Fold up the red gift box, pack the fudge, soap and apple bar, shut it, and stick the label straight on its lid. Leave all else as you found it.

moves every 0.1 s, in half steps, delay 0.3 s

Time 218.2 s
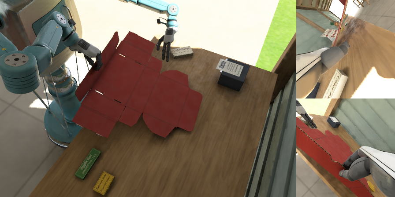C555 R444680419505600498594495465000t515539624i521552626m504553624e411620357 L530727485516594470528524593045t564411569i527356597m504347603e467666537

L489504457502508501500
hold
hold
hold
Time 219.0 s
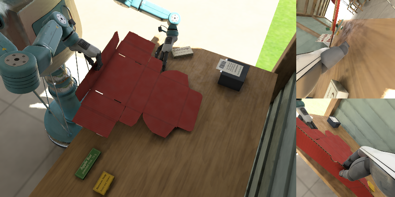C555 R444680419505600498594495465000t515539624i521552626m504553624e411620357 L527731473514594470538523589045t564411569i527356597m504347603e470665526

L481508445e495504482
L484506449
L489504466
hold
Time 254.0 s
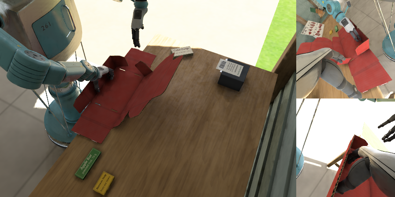C555 R445721429503600498550500587080t515499625i521594625m504594625e415622361 L490688477513599510523487596096t515512623i521394624m504394625e458671547

R506442478497500497500 L482498472497510503500t500489500i500507500m500513500
R501434470498498495500 L485498466497508503500t500490500i500504500m500505500
R496436461498496495500 L485500460497506503500t500494500m500505500
R494442455496496494500 L485502456497506501500t500496500i500503500m500501500
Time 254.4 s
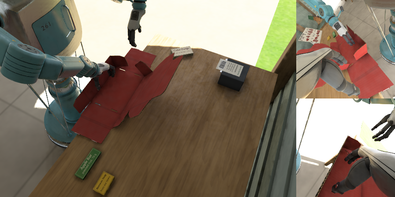C555 R448713427505600497553500585080t515500625i521594625m504594625e414613360 L485688474511599506533490594077t515501624i521412625m504407625e458671545

R496456452495498496500 L484504453497506501500t500488500i500509500m500505500
R497470450495498496500 L483504450497504503500t500497500i500502500m500501500
R498482446496500494500e459484474 L483502450497504503500t500501500i500497500
R498492442494502493500e451506462 L484502449
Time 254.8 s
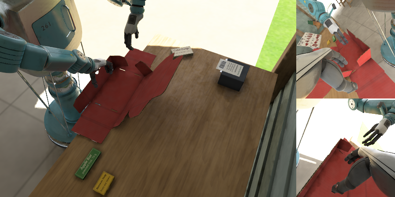C555 R448699419510599495551499586080t515500625i521594625m504594625e407599357 L482688465510599504539493592062t515492624i521416625m504414625e460673538

R497498439494502493500e447516458 L486504449497502501500
R496498437494504493500e442518458 L486506454497502501500
R496500432494506493500e439520461 L485510460497502501500t500501500e494508466
R496500428495506491500e435522464 L486512463
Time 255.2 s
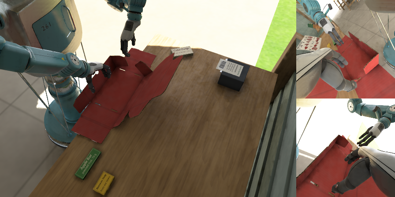C555 R447695407514599492551500586080t515500625i521594625m504594625e398595351 L478689454508600502542495591058t515489624i521417625m504416625e461675530

R497500426493504490500e435522468 L488518464497500503500e492512474
R498498428493504490500e437520473 L490522465495500502500
R499500431493504492500e444520479 L487532466495500502500e487518481
R500496432493504492500e448518485 L489536466
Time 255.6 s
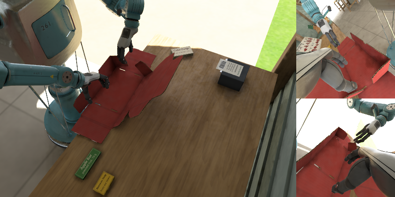C555 R447694392520597488554499584080t515500625i521594625m504594625e385599342 L475691445507600500543497590060t515490624i521416625m504415625e460675522

R500500438493502492500e449528486 L491542472497500501500e486516487
R504498444493500490500e453530487 L496540476
R504502449493498492500e462532491 L493544486e491504496
R506506450492494494500e467538491 L494552493e480512504
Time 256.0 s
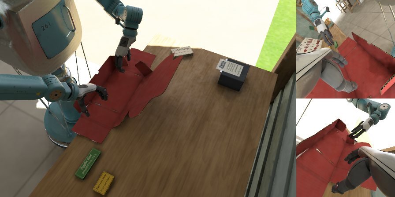C555 R447694376525595483557500582080t515500625i521594625m504594625e372604338 L473698437506600497543500590060t515490624i521416625m504415625e457679518

R508502449491490491500e469536495 L500550496498500499500
R507504452491488491500e473534496 L499552497
R507506452488486492500e481534498 L498550499
R507508451488482492500 L500542500
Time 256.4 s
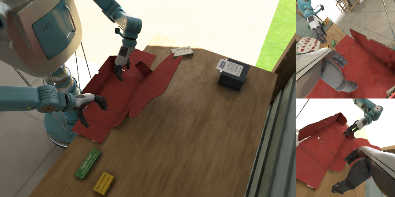C555 R448694365531592479555500583080t515500625i521594625m504594625e363611335 L472708433506600497543501590060t515490624i521416625m504415625e454681517

R509510451488478492500 L500532500
R513508453488476492500 L500520500
R513510458485474493500 L498514499
R512512459485474493500 L500512500
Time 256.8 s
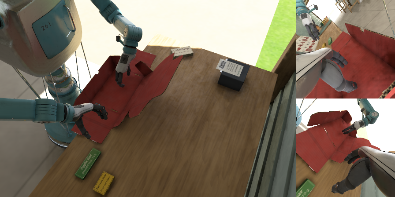C555 R450695354539589476546504589080t515500625i521594625m504594625e359618335 L471718433506600496543501590060t515490624i521416625m504415625e451683518

R514512460485472493500 L500510500
R516512461485468495500 L497508501
R517512464485468495500 L499510502
R517512468485470493500
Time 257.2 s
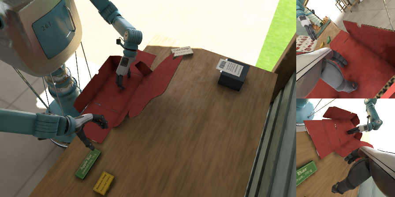C555 R453697344549584476529511595080t515500625i521594625m504594625e361622335 L472722433506600496543501590060t515490624i521416625m504415625e450684518

R511508481491480496500
hold
hold
Lt501499500
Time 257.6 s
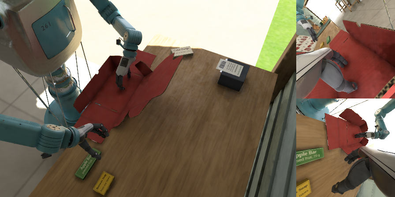C555 R456699337558579480507520598080t515500625i521594625m504594625e366626335 L471722433506600496543501590061t515491624i521416625m504415625e450684518

Rt511505499i500500501m500508500
Rt518520499i501515496m500519497 Li500500501
Rt517528500i502519494m500520496
Rt513532497i503519494m500520495
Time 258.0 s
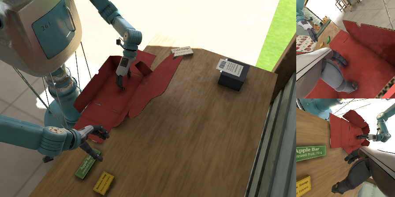C555 R457699336559579481504522598080t515500625i521594625m504594625e367627336 L471722433506600496543501590061t515491624i521416625m504415625e450684518

Rt509535490i503518492m500519493
Rt506535485i502517491m500519492
Rt503533482i501513491m500516492
Rt500528480i501511491m500511494
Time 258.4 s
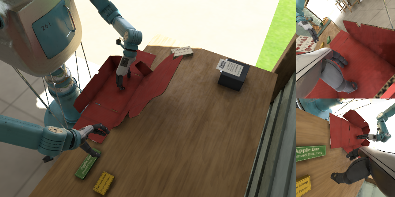C555 R457699336559579480504522598074t534525624i523612621m504616622e367627336 L471722433506600495543502590061t515491624i521416626m504415625e450684518

Rt499521483i501510491m500508496
Rt501512488i502512489m500506497 Lt501498500
Rt510507489i501511489m500506497 Li500500499
Rt512504492m500505497
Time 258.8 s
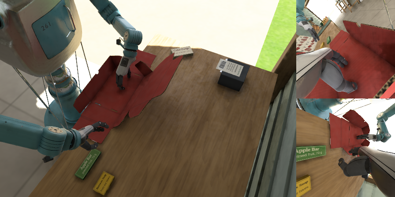C555 R457699336559579480504522598052t541566606i525629610m504637613e367627336 L471722433506600495543502590061t515491624i521416626m504415625e450684518

Rt512504491m500505497
R503506499t510504490m500505497 L499510502t502498501
R519528498t509505490m500505497e526510505
R534552498t507504491m500505496e548524511
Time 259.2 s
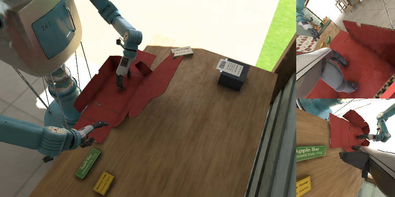C555 R457699336559579480504522598050t549579590i526643598m504644609e367627336 L471722433506600496543501590061t515491624i521415625m504415625e450684518

R539558501t504503494m500504496e552532515
R535552505
R533542511
R529534513t499500499 Li500500501
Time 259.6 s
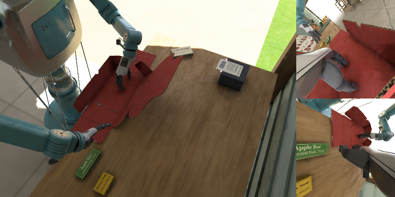C555 R461705336559579481504521598048t560584579i526644597m504651604e373629337 L471722433506600496543501590060t515491625i521416625m504415625e450684518

R530528520e527528517
R531524528m501500500
R526520530t499500499
R519512526 Lt501498500
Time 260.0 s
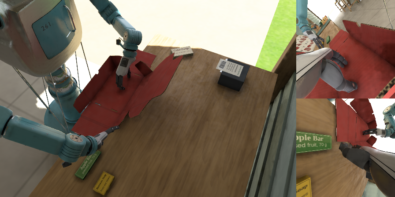C555 R468715338558579481504521598048t562586576i526644597m504653602e382636341 L471722433507600496543500590060t515491625i521416625m504415625e450684518

R503500521t501500500 Lt500497500i500502500m500501500
R488488516t502500501 Lt500492500i500505500m500503500
R475480515 Lt501487499i500508499m500505500
R468476516 Lt501488499
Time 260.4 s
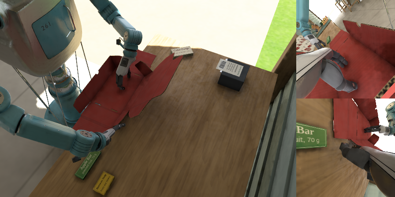C555 R473719344559579480504522598048t560586574i526644597m505653602e387640344 L471722433506600496543501590060t515491625i521416626m504415625e450684518

R469478519m499501499 Lt501490499i500505500m500501500
R472482522500500500500i501500500m499501500 Lt501494500i500500501m500499500
R476482524 Lt500498500i500498500m500498500
R477482527e480476491 Lt500501500i500496500m500498500
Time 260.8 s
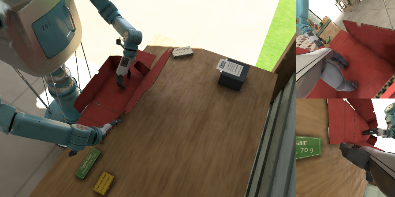C555 R469715347559579480504522597048t562586575i526643597m505653602e381636340 L472722433506600496543501590053t515488624i521421625m504420625e450684518

R480484530 Lt500502500i500495500m500498500
R484486535m501504494 Lt500503500
R490490537m501506492 Li500496500
R496490538m501505492 Lt500503500m500499500
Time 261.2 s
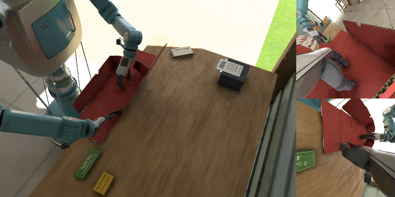C555 R463711352559578479504522597047t562586575i527643597m504652604e375631338 L471722433506600496543501590050t515485624i521422625m504418625e450684518

R500492538m501505492 Li500496500
R504496539i499500500m500502496 Lt500503500
R511498538m498500500e524488505
R518502537m497497506e532490506
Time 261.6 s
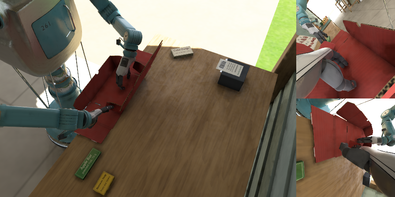C555 R460709360559578479504522597049t562586576i527643597m505655600e373628337 L471722433506600496543501590053t515486624i521420625m504417625e450683518

R524506533m496495508e535496510
R526510530m497494508e537500510
R530512527m499492509
R530518525m501494506
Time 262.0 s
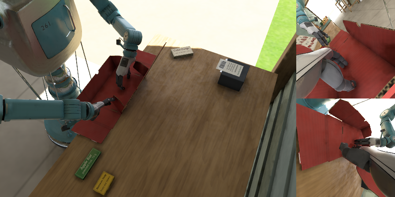C555 R462708368559578480504522597049t562586575i526643597m504656598e378626338 L471722433506600496543501590054t515486624i521419625m504416625e450684518

R529518518m504500499
R525516512m506506492
R520514505m506506492 Li500497500
R516512503m504508489
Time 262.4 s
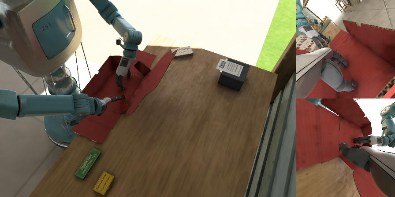C555 R468711375559579480504522598045t562586575i526643597m502648608e386627340 L471722433506600496543501590054t515486624i521419625m504416625e450684518

R512510503m500508490
R505504498t499500500m495506492
R484488491m490500502
R464474483m488494509
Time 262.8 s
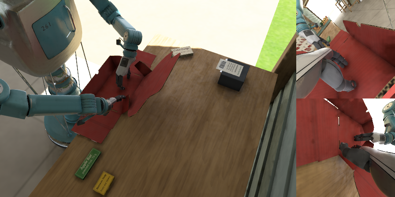C555 R473714376559579480504522598048t562586576i526643597m509654600e390630343 L471722433506600496543501590054t515486624i521418625m504416625e450684518

R453474472m489494509
R453480463t499500499m495490512e446482479
R462488454m504491510
R473494448m508500501
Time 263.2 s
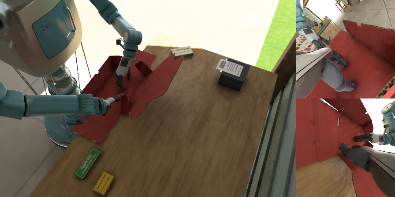C555 R470712375559578480504522597050t562586575i526643597m500658596e387628341 L471722433506600496543501590054t515486624i521418625m504416625e450684518

R483500441t501500501m508506494
R492504446m504507493
R498504466m502504495
hold
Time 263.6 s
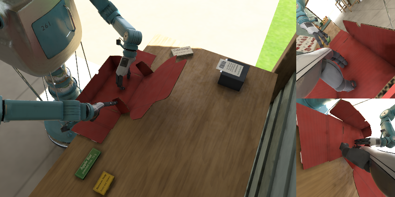C555 R461708365559578480504522597044t560586575i526643597m500647610e375627337 L471722433506600496543501590055t515486624i521417625m504416625e450684518

Rm501500500
hold
Rm500499501
hold
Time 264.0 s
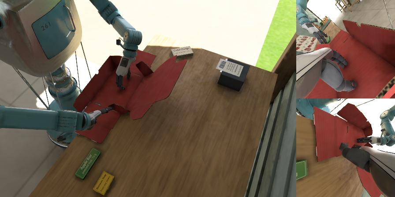C555 R460709358559579480504522598048t562586576i526643597m504654601e372629337 L471722433506600496543501590055t515486624i521417625m504416625e450684518

R484504491502504501500
R454508476505512498500
R432510471508516497500e431496492
R428510474505516498500
R431510483504512500500
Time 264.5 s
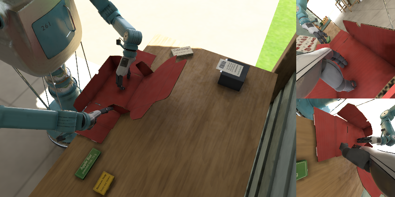C555 R459709357558579480505522598048t562586576i526643597m504653602e371629336 L471722433506600496543501590055t515486624i521417625m504416625e450684518

R429512492504508500500
R431510497
R428508504
R426508508
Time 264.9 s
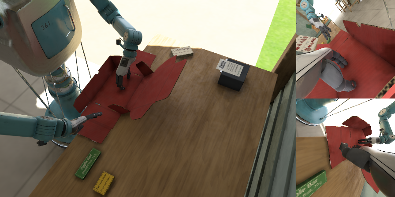C555 R443711352557579477516517597048t562586576i526643597m504653602e356628335 L471722433506600496543501590055t515486624i521417625m504416625e449683518

R425508510
R427508515
R428508522
R435512532
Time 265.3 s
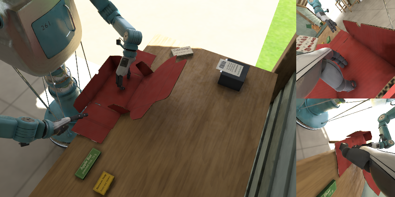C555 R427713352557579476518516597048t562586576i526643597m504653602e341627337 L471722433506600496543501590055t515486624i521417625m504416625e450683518

R441516543
R460518550
R487514553
R507510552
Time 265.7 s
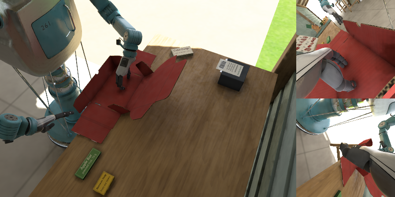C555 R412715357557579476518516597048t562586576i526643597m504653602e330624340 L471722433506600496543501590055t515487624i521417625m504416625e450683518

R518508546
R525506542
R523504541
R516502527
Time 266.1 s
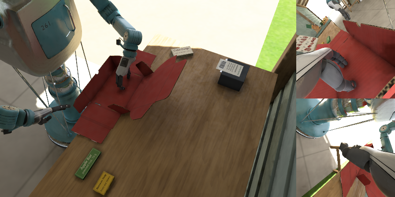C555 R407718368557579476518516597048t562586576i526643597m504653602e329624340 L471722433506600496543501590055t515487624i521417625m504416625e450683518

hold
hold
hold
R512494484t499500499
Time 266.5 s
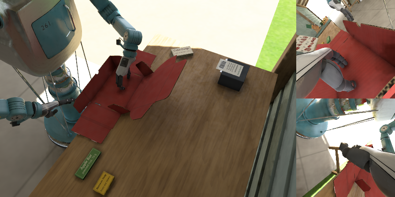C555 R411719376557579477518516597048t562586576i526643597m504653602e334628339 L471722433506600496543501590055t515486624i521417625m504416625e450683518

R523488469
R528486467t499500499
R530488472
R536490479t501500501
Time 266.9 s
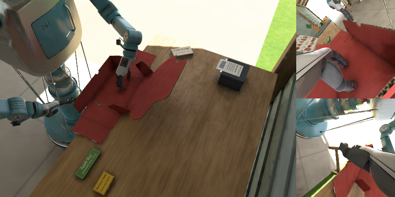C555 R412718375557579477518516597048t562586576i526643597m504653602e335628339 L471722433506600496543501590055t515486624i521417625m504416625e450683518

R541492483
R543492487
R544492491m498499500
R543492502e536502493
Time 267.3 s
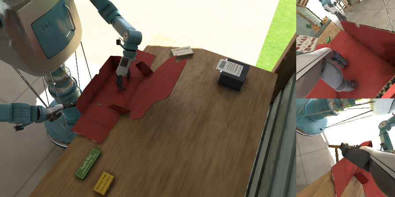C555 R419716369557579477518516597048t561586575i526643597m505654602e337627338 L471722433506600496543501590055t515487624i521417625m504416625e450683518

R543492511m495500499
R542494515500498500500m494501498
R537500519500496500500m493502498
R534504522501492503500m494501500
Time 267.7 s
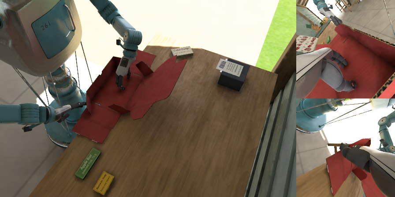C555 R428714367557579477517516597047t562586576i526643597m506652603e344629337 L471722433506600496543501590055t515487624i521417625m504416625e450683518

R532504526503488503500m497498504
R536504527501486503500m502498503
R537504530501488503500m507498502
R538504528501490503500m511504495
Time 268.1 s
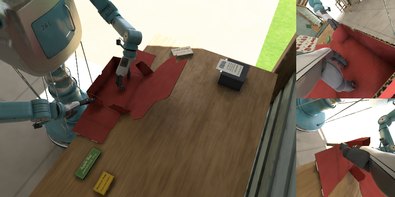C555 R436714372557579479513516598048t562586576i526643597m500654601e353631336 L471722433506600496543501590055t515487624i521417625m504416625e449683518

R536504527501490503500m511506492e549506503
R532504530501492503500e547504504
R524504533501494503500m500506492e539506507
R511508538m491506492e530506507
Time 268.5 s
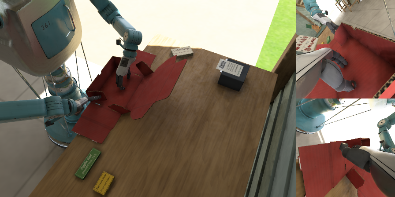C555 R444714378557581485504515599046t562586576i526643597m506650607e363633336 L471722433506600496543501590055t515487624i521417625m504416625e449683518

R499512539m484505492e522504506
R494512532m484505492e514504504
R493508525i501500500m489503494e508504502
R492506516i501501499m502500501
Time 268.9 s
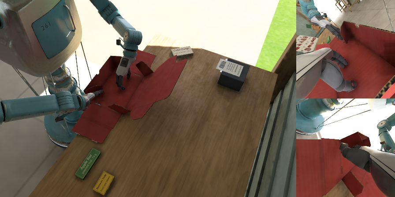C555 R449715386556582489499515599049t562586576i526643597m510657597e371634338 L471722433506600496543501590055t515487624i521417625m504416625e450683518

R497502507i502501498m508496506
R503496488i502502498m509495509
R511488472i502502497m505495506
R511486461i501501499
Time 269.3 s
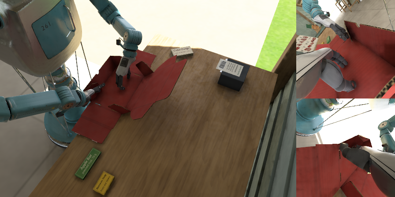C555 R448717391556582489499515599051t562586576i527643597m495660592e374635338 L471722433506600496543501590055t515487624i521417625m504416625e450684518

R503488460i499500500
R490492460501504498500i498499501
R478496466499506497500i497497502
R470498471499508497500i499498502m501500500
